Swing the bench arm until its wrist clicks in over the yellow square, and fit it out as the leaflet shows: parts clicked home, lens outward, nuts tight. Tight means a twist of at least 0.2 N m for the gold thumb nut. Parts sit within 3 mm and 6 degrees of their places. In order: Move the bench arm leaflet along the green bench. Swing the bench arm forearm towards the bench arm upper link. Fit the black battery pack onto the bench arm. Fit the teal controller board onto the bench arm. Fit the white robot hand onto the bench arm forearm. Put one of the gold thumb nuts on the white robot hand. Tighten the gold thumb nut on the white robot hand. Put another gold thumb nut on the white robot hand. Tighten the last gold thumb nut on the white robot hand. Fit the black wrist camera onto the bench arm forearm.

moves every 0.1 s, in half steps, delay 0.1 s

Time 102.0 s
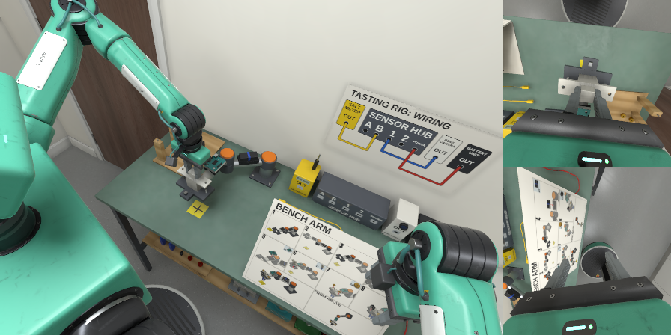C549 R574628287500600500487500401070e554599200 L471666385500600500415500553025e400572430

hold
L497510501
L497520501
L497524501
L498524499
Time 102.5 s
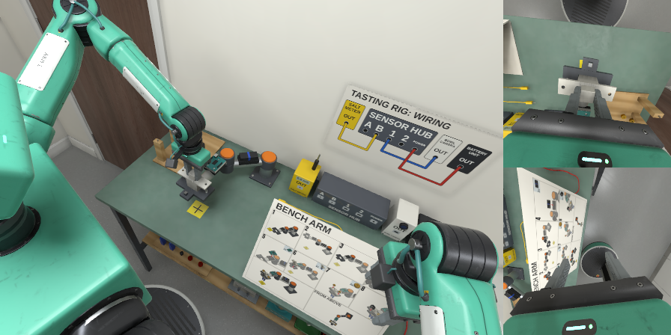C549 R574628287500600500487500401070e554599200 L471668385500600500415500553025e401573430

L498520499
L496518499
L496514499
L496512499
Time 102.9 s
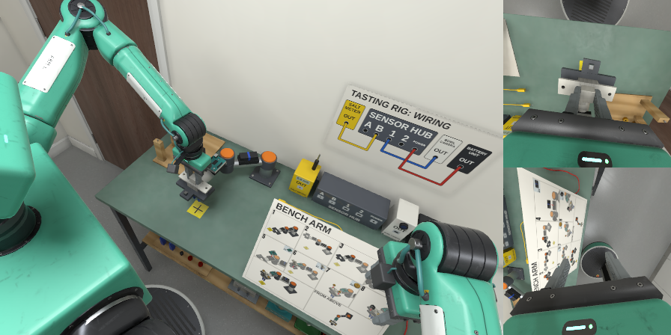C549 R574628287500600500487500401070e554599200 L471674385500600501415500553025e403576431

L497510501
L497510501
L497508501e507502500
L496506499e507502500
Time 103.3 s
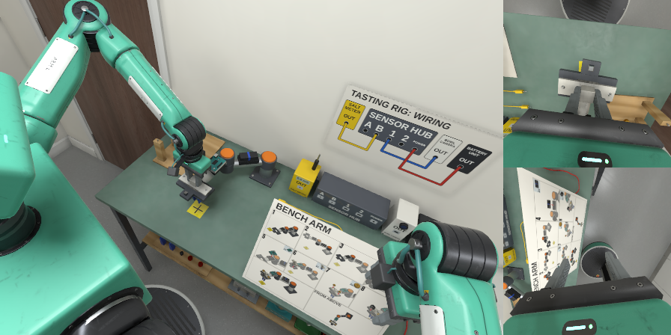C549 R574628287500600500487500401070e554599200 L471676385500600500415500553025e404577431

L496504499e506502499
Le503504499
L497502501498500499500
hold
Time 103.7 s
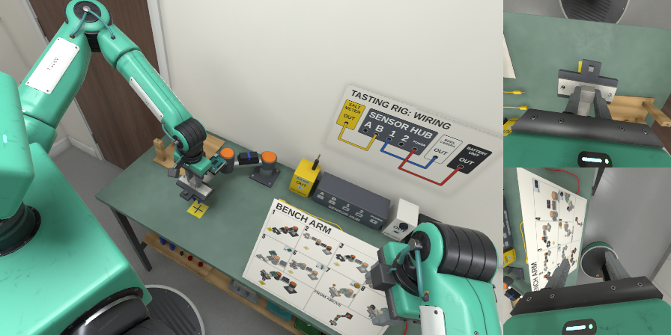C549 R574628287500600500487500401070e554599200 L471677385500600501415499553025e404577431

hold
L496502499499500497515
L497496501
L497474501
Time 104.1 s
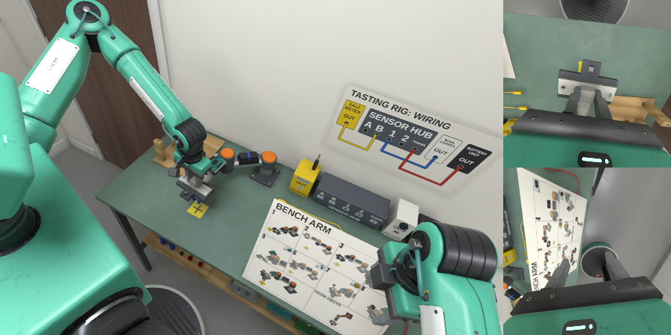C549 R574628287500600500487500401070e554599200 L471677385500600500415500553040e404577431

L494452508500496500500
L485454541500476500500
L478470577500456500500
L470498600500446500500
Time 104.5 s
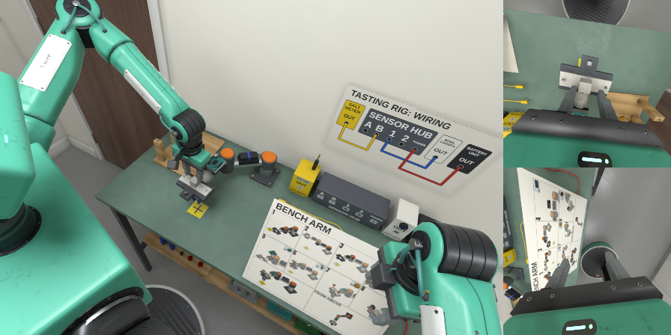C549 R574628287500600500487500401070e554599200 L469669391500600500410500543040e394575432

L469522609500440500504e428540525
L469534612500438500500e431562528
L469534612500438500504e436568524
L467532610501438498500
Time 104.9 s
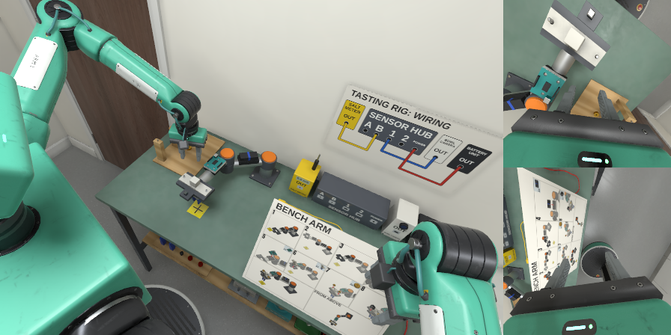C549 R574628287500600500487500401070e554599200 L463674414500600499400500501045e379586437

L469532609501438498500e453544509
L469532609502438501500e464540507
L470534607502440501503e471542507
L471536608501440498500
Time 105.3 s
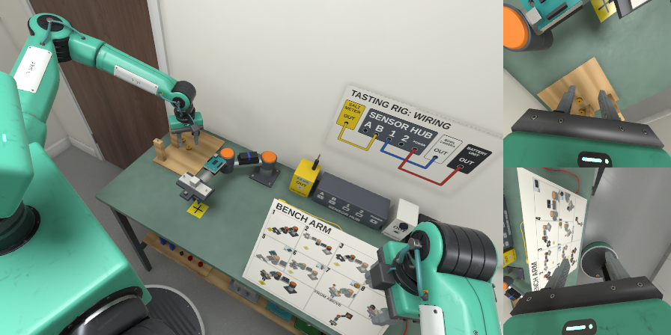C549 R574628287500600500487500401070e554599200 L457681437500600500410499456048e369595439

L472540604501442498500
L475552584500452500500
L483562558502466501500e503546507
L492562531503482499500e507550507
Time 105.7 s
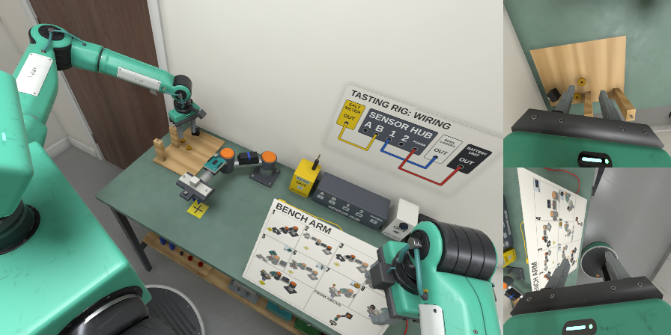C549 R574628287500600500487500401070e554599200 L451692457500600499434499425048e368603440

L495554511e511532505
L497530501501498498500e512514503
L499510497
hold
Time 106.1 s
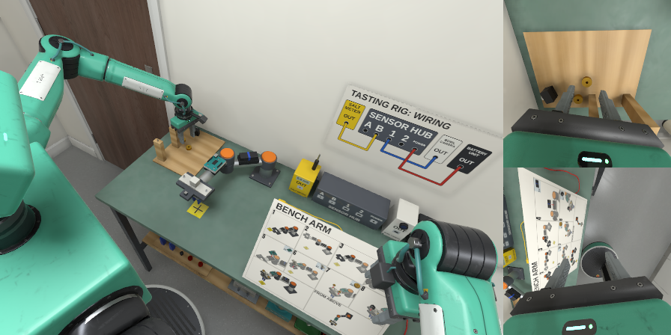C549 R574628287500600500487500401070e554599200 L451701460500600500438500421048e369607441

L498498499
L497500501500502500496
L497506501
L498518499500500500500
